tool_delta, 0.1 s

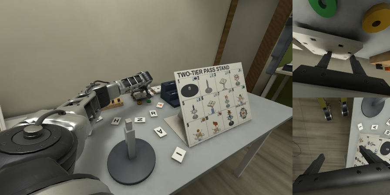R 263 52 160, 0 100 0, -67 0 74, 110. L -66 362 731, -31 71 64, -90 0 -43, 57. Base. Head 48 29. Camera 1156, 0 49 87, 100 0 0

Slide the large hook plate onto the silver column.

R500500500 L498500498500500500490 B500500500
